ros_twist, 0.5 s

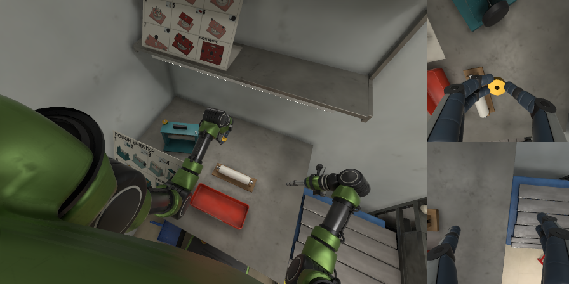R 518 -240 1003, 17 0 -98, 17 -98 3, 126, tips 0 -75 146, 12 74 147, -12 74 147. L 584 208 1042, 0 0 -100, 96 -29 0, 19, tips 0 19 144, 12 -15 145, -12 -19 146. Base. Head 26 57. Camera 97 30 1808, 49 24 -84, 44 -90 0

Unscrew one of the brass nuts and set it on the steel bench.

right_twist: {linear: {x: 0.000, y: -0.001, z: 0.000}, angular: {x: 0.00, y: 0.00, z: 0.00}}
right_gripper: {position: 0.126}
right_thumb: {thumb_x: 0.000, thumb_y: 0.000, thumb_z: 0.000}
right_index: {index_x: 0.000, index_y: 0.000, index_z: 0.000}
right_middle: {middle_x: 0.000, middle_y: 0.000, middle_z: 0.000}
left_twist: {linear: {x: 0.012, y: -0.102, z: -0.130}, angular: {x: -0.01, y: 0.00, z: -0.32}}
left_gripper: {position: 0.005}
left_thumb: {thumb_x: 0.000, thumb_y: 0.005, thumb_z: 0.005}
left_index: {index_x: 0.000, index_y: -0.005, index_z: 0.004}
left_middle: {middle_x: 0.000, middle_y: -0.004, middle_z: 0.004}
cmd_vel: {linear: {x: 0.000, y: 0.000}, angular: {z: 0.000}}
head: {pan: 0.00, tilt: 0.00}
